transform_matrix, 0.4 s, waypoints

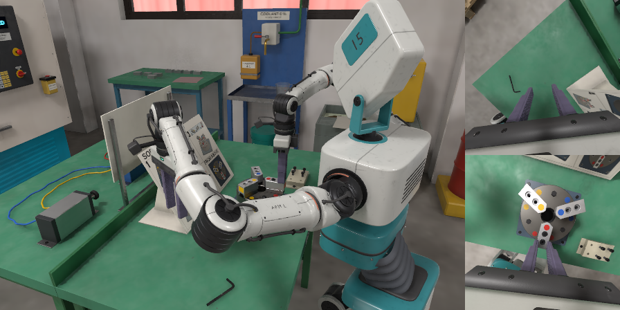R 322 32 136, 0 0 -100, 44 -90 0, 22. L 379 440 198, 0 0 -100, 99 -16 0, 50. Base. Camera -234 885 697, 61 -67 -42, -74 -67 -2
right matrix: 0.898 0.440 -0.004 0.322 0.440 -0.898 0.003 0.032 -0.003 -0.004 -1.000 0.136; gripper: 0.022
left matrix: 0.160 0.987 0.001 0.379 0.987 -0.160 -0.001 0.440 -0.001 0.001 -1.000 0.198; gripper: 0.050
base: 0.000 0.000 0.000

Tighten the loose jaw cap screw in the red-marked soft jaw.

right matrix: 0.279 0.960 -0.005 0.327 0.960 -0.279 0.000 0.028 -0.002 -0.005 -1.000 0.136
left matrix: 0.160 0.987 0.002 0.380 0.987 -0.160 0.001 0.440 0.001 0.002 -1.000 0.198
